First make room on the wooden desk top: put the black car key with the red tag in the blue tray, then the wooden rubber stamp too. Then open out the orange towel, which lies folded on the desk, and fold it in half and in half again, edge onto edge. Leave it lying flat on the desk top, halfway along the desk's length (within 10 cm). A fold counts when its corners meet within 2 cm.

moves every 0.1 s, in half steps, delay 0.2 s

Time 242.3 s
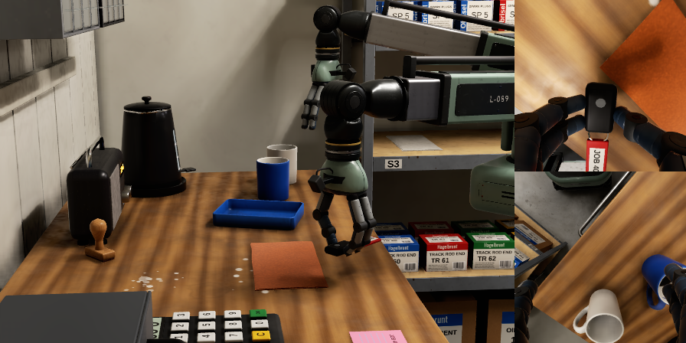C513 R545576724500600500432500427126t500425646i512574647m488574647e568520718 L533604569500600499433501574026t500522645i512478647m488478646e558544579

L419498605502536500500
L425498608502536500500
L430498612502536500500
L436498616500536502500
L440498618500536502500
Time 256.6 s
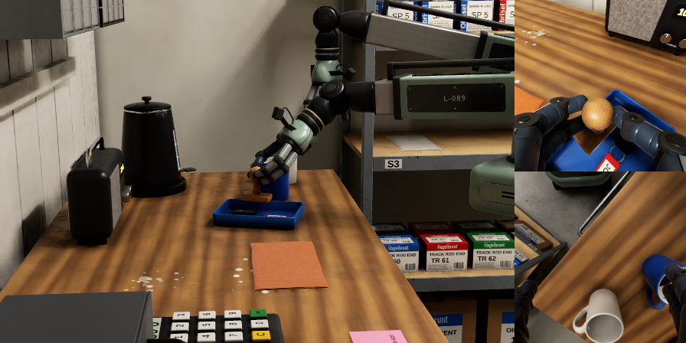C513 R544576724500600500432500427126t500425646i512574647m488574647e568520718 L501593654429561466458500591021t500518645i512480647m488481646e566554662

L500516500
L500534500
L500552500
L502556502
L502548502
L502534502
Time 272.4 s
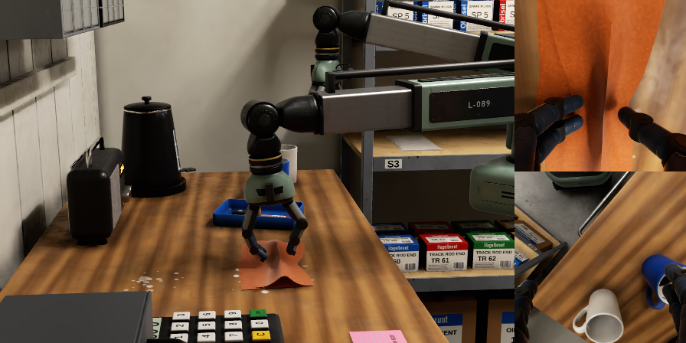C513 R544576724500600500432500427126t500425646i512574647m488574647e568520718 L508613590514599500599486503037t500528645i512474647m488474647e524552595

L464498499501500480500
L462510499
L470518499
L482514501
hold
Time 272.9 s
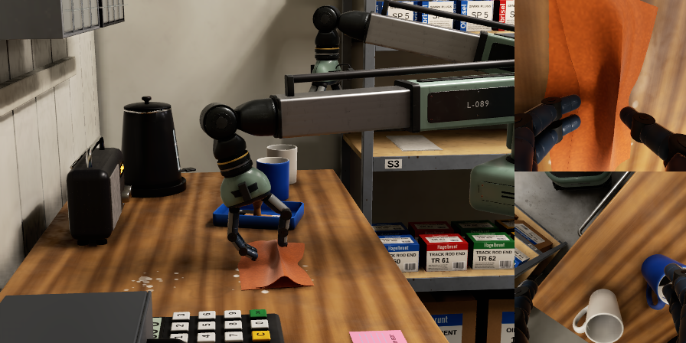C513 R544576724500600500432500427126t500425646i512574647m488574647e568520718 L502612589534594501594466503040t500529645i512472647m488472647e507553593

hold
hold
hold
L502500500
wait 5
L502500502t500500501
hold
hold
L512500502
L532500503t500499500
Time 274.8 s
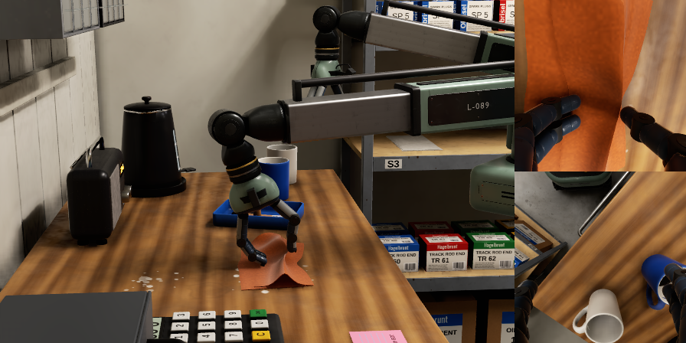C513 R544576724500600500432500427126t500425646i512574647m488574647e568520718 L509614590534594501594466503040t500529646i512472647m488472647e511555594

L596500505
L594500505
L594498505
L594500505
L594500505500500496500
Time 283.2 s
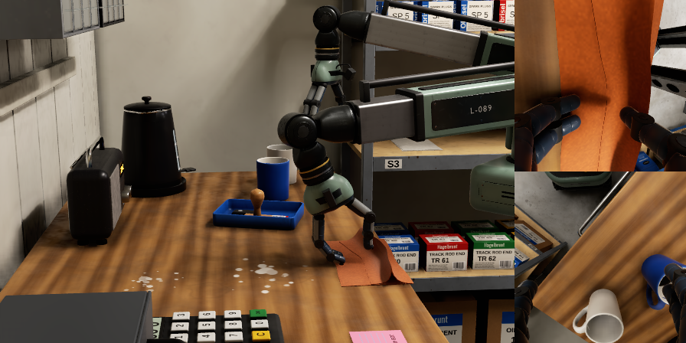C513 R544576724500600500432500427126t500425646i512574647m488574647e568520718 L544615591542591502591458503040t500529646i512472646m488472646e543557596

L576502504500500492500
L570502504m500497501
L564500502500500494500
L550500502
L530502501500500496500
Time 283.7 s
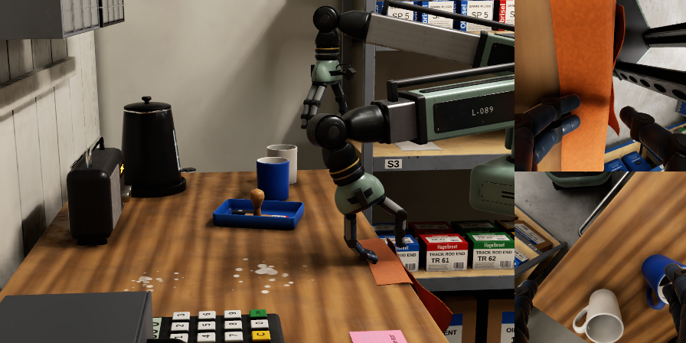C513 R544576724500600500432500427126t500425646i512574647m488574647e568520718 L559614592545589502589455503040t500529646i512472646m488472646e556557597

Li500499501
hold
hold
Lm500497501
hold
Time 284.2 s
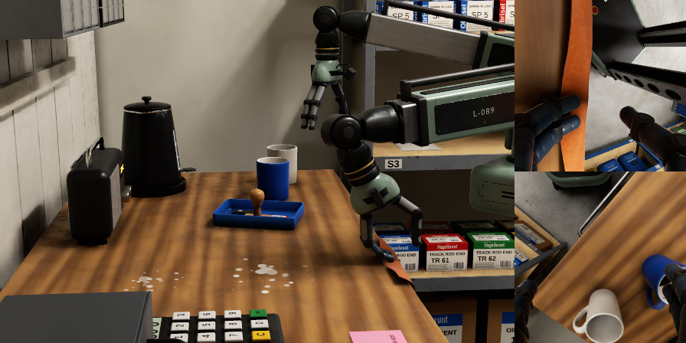C513 R544576724500600500432500427126t500425646i512574647m488574647e568520718 L566614592546589501589454503040t500529646i512472647m488472647e561557598

hold
hold
L502500500
hold
hold
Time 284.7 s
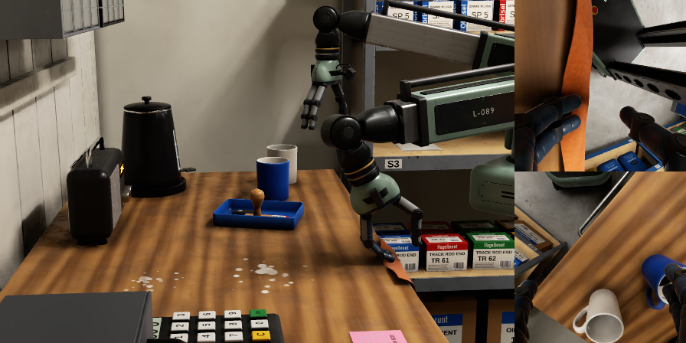C513 R544576724500600500432500427126t500425646i512574647m488574647e568520718 L566614592546589501589454503040t500529646i512473647m488472647e561557598

Li500497500
L502502502
hold
hold
hold
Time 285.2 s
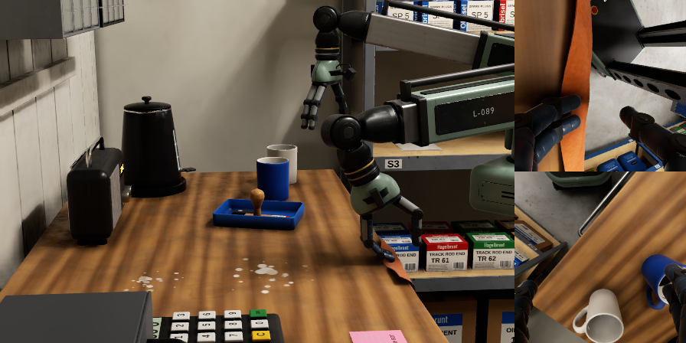C513 R544576724500600500432500427126t500425646i512574647m488574647e568520718 L566614592546589501589454503040t500529646i512472647m488472647e561557598

hold
hold
hold
hold
hold
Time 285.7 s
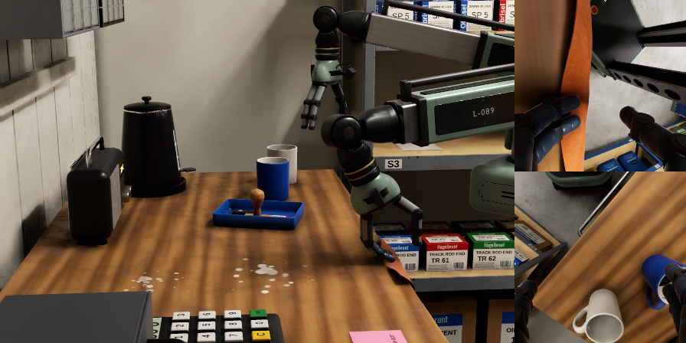C513 R544576724500600500432500427126t500425646i512574647m488574647e568520718 L566614592546589501589454503040t500529646i512472646m488472647e561557598

Li500498501
hold
hold
hold
hold
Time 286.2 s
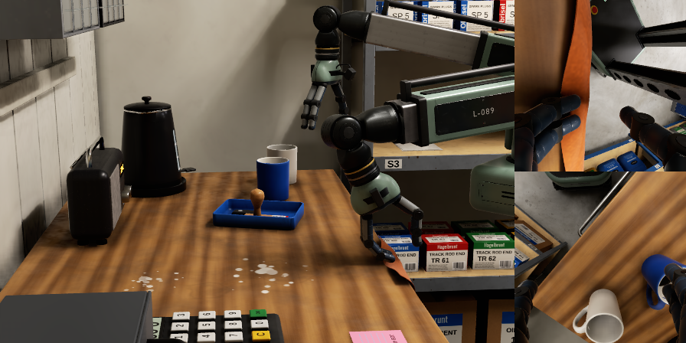C513 R544576724500600500432500427126t500425646i512574647m488574647e568520718 L566614592546589501589454503040t500529646i512472647m488472647e561557598

hold
hold
hold
hold
hold
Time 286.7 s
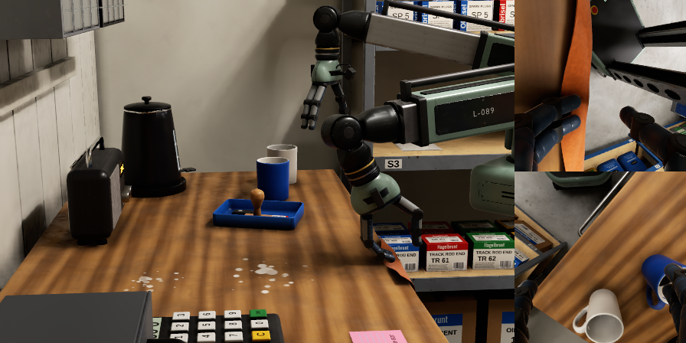C513 R544576724500600500432500427126t500425646i512574647m488574647e568520718 L566614592546589501589454503040t500529646i512472647m488472647e561557598

hold
hold
hold
hold
hold
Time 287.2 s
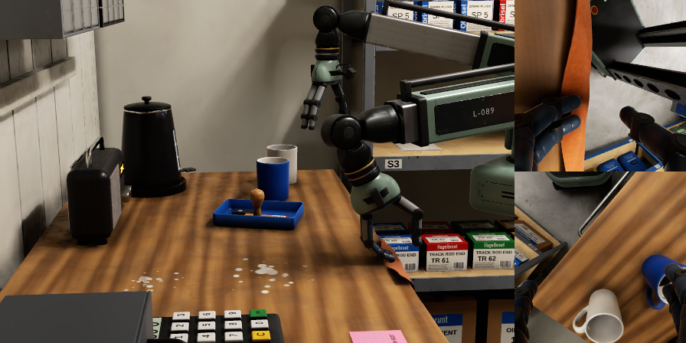C513 R544576724500600500432500427126t500425646i512574647m488574647e568520718 L566614592546589501589454503040t500529646i512472647m488472647e561557598

Li500497500
hold
L498502500
L482502501500500500500
L462502499500500502500
L438502500500500506500
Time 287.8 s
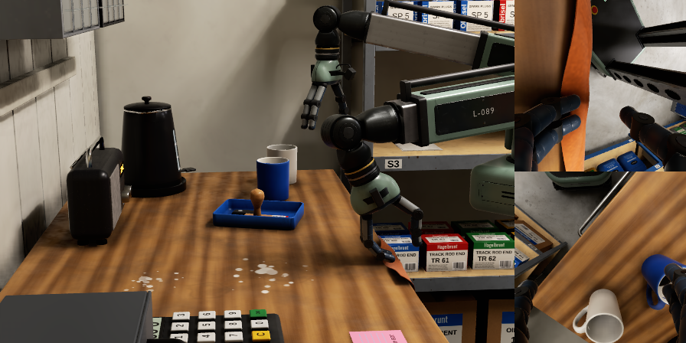C513 R544576724500600500432500427126t500425646i512574647m488574647e568520718 L566614592546589501589454503040t500529646i512472646m488472647e561557598

L422502498500500508500i500497501m500495500
L412502499500500510500
L410502497500500508500
L410502497500500508500m500495501
L412502497500500508500
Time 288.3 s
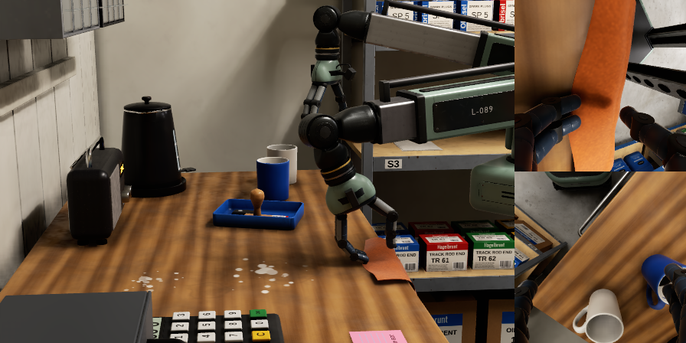C513 R544576724500600500432500427126t500425646i512574647m488574647e568520718 L552615591543590502590457503039t500529646i512473646m488472646e551557597

L412502499500500508500
L412502499498500508500
L410502499i500496501
L410502499
L410502497
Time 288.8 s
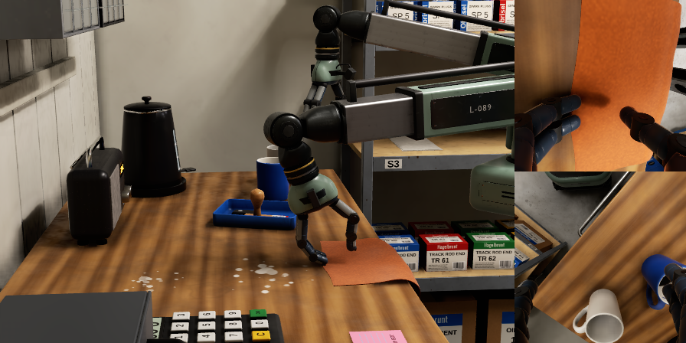C513 R544576724500600500432500427126t500425646i512574647m488574647e568520718 L533615591538592501592462503040t500529646i512473646m488472646e536556595

L410502497i500496502
L410502497m500495502
L408502499i500495502
L410502499
L410504499
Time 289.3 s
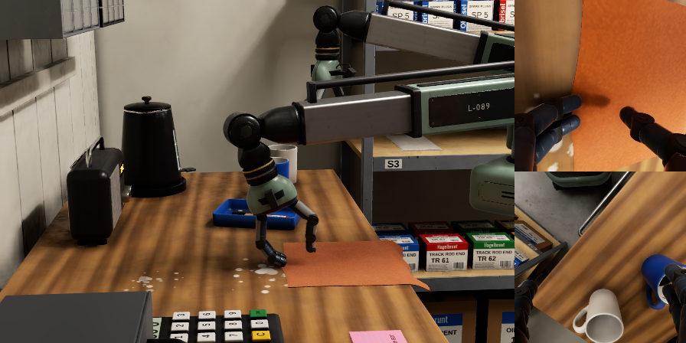C513 R544576724500600500432500427126t500425646i512574647m488574647e568520718 L514615590537593501593463504039t500529646i512473647m488472647e518556594

L420504499i500494501
L430504498
L454504499
Li500494500
hold
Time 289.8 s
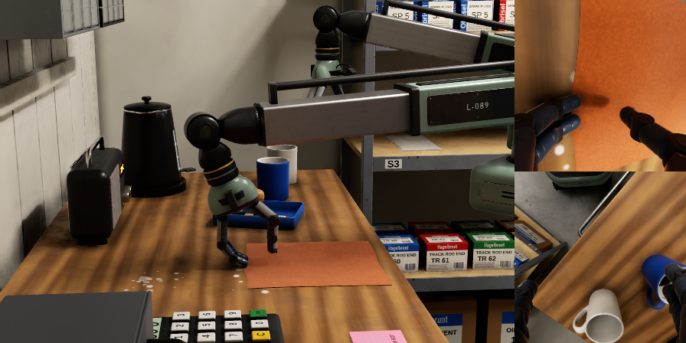C513 R544576724500600500432500427126t500425646i512574647m488574647e568520718 L498615589537593501593463504040t500529646i512473647m488472647e501556593

hold
Lm500495500
hold
L500494500
L500482500m500496501
L500476500
Li500501500m500501500
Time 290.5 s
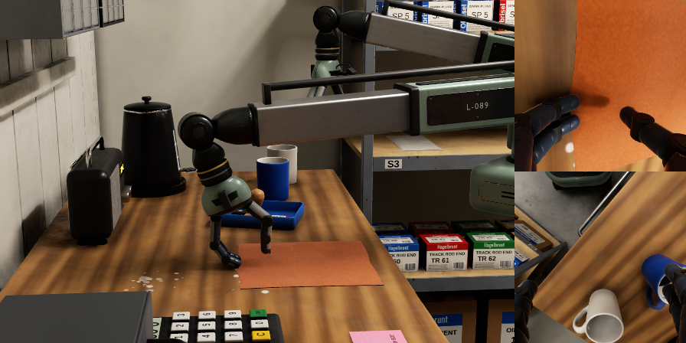C513 R544576724500600500432500427126t500425646i512574647m488574647e568520718 L496615589537593501593463504041t500529646i512471646m488471646e498556593

Li500504500m500504500
Lm500504499
hold
hold
L506484496500500502500t500504499i500497499m500496500
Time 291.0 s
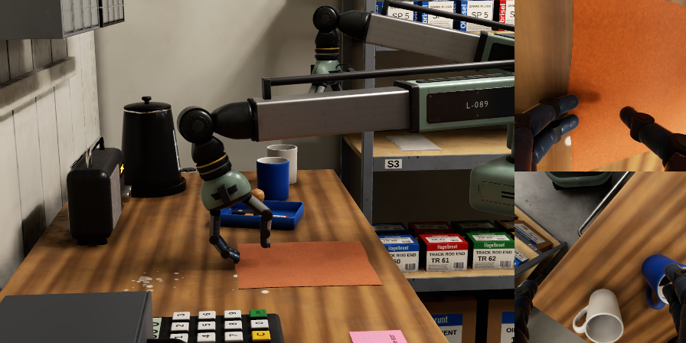C513 R544576724500600500432500427126t500425646i512574647m488574647e568520718 L496612589537593501593463504041t500529646i512470647m488471647e498554593

L516472488502500506500t500516499i500484499m500484500
L537472465503500516500t500521500i500479500m500479500
L562484442503500524500t500517500
L582494423501500532500
L591496417499500536500
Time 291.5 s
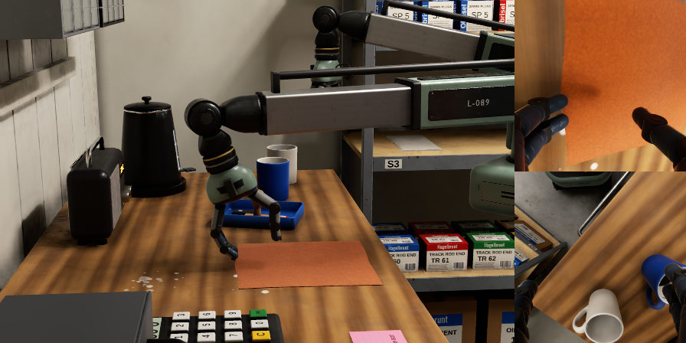C513 R544576724500600500432500427126t500425646i512574647m488574647e568520718 L499609586532595502595467503072t500545646i512456647m488456647e501551591

L593498419497500538500
L590498427497502536500
L574500442497502530500
L557498458497500522500
L533498477496500512500
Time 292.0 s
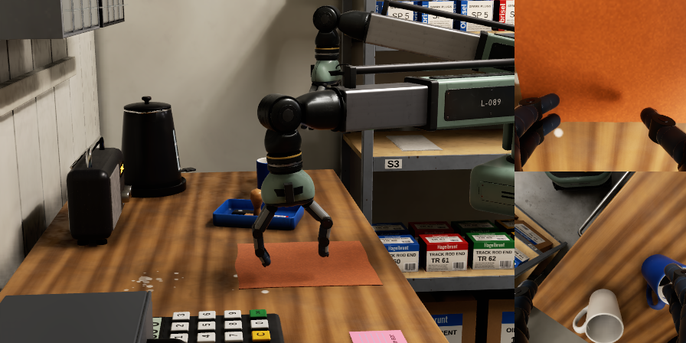C513 R544576724500600500432500427126t500425646i512574647m488574647e568520718 L517609569507600502600493503083t500551646i512450647m488451646e533548578

hold
hold
L500498500
hold
hold
hold
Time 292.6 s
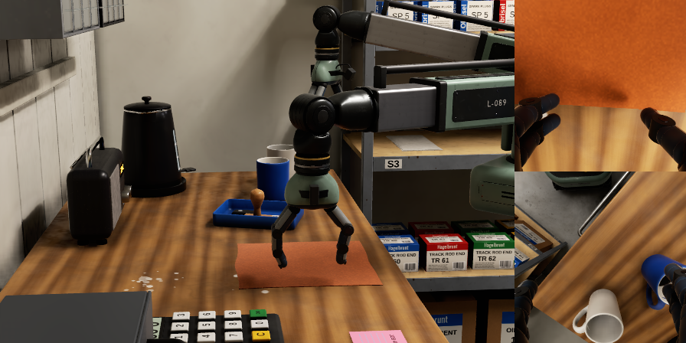C513 R544576724500600500432500427126t500425646i512574647m488574647e568520718 L522609565500600500600500503083t500551646i512450647m488451646e545548575

hold
L500500502
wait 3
L500514504
L498532504500502500500
L498544504
L498542502
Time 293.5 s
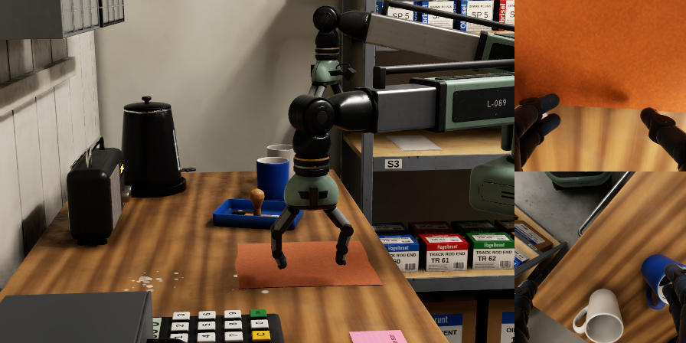C513 R544576724500600500432500427126t500425646i512574647m488574647e568520718 L522610565500600500600500503083t500551646i512450647m488451646e545548575

L500528502
hold
hold
hold
hold
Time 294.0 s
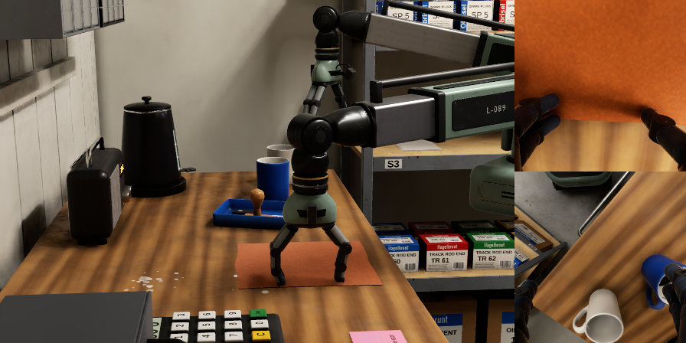C513 R544576724500600500432500427126t500425646i512574647m488574647e568520718 L521617565500600500600500502083t500551646i512450647m488451646e544554576

hold
hold
hold
L500500502
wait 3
Lt500486500i500511500m500512500
hold
Li500512500m500512500
Lt500491500i500512500m500512500
Lt500496500i500511500m500506500
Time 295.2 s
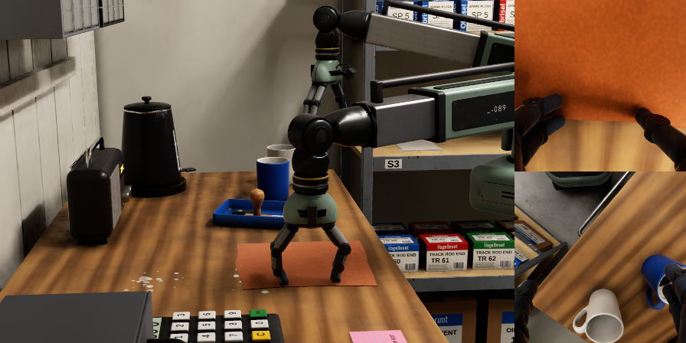C513 R544576724500600500432500427126t500425646i512574647m488574647e568520718 L521617565499600500600501502067t500542646i512456647m488458646e544554576

Lt500496500i500505500m500505500
Lt500496500i500505500m500504500
Li500502500m500502500
Lt500494499i500505500m500505500
Lt500494498i500505499m500505499
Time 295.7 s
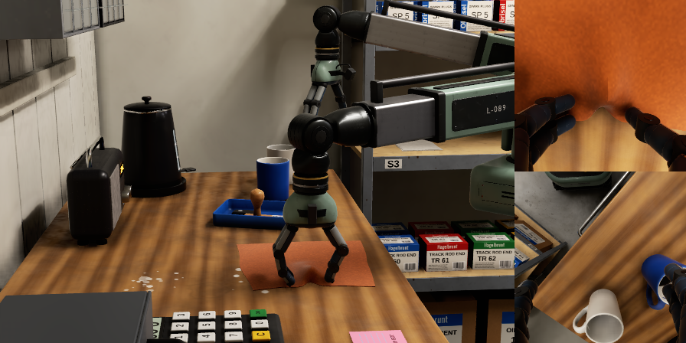C513 R544576724500600500432500427126t500425646i512574647m488574647e568520718 L521617565499600500600501502050t500534646i512466647m488467646e544554576

Li500505499
Lt500497500i500504500m500503500
L502500500i500502500
Lt500500501
hold
hold
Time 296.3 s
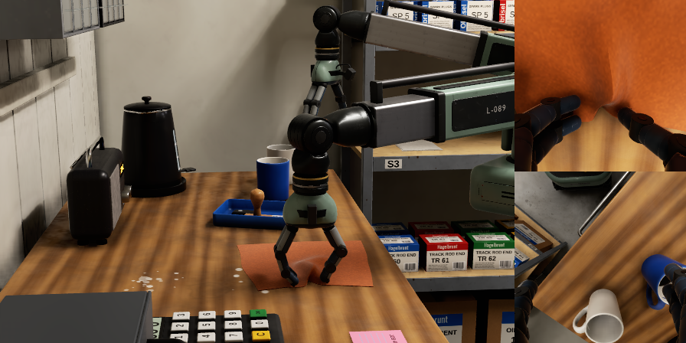C513 R544576724500600500432500427126t500425646i512574647m488574647e568520718 L521617565499600500600501502036t500526645i512472646m488473646e544555576

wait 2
L500492502i500500501
L500488502
L500488502t500501500
Lt500504500i500498500m500496500
hold
L502496500
hold
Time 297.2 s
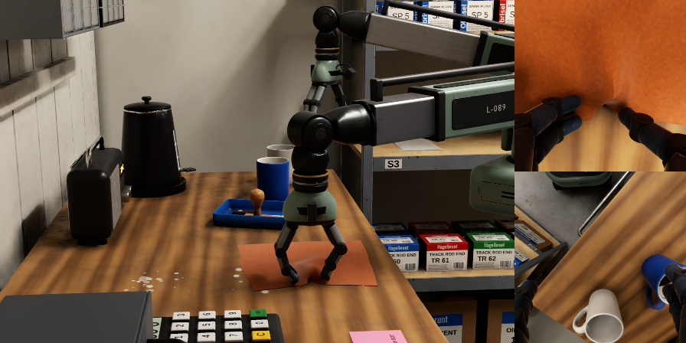C513 R544576724500600500432500427126t500425646i512574647m488574647e568520718 L521616565500600500600500502038t500528645i512472647m488473646e544554576

L500498502t500503500i500497500m500497500
L500498502t500515500i500485500m500486500
Lt500520500i500480500m500481500
hold
Lm500491500
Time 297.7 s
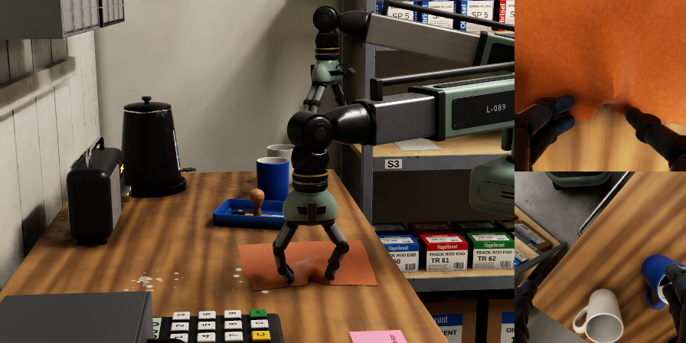C513 R544576724500600500432500427126t500425646i512574647m488574647e568520718 L521616565500600500600500502059t500539645i512463647m488463646e544553576

Lt500503500
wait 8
L504496510
L507496518
L507498520
L507502516
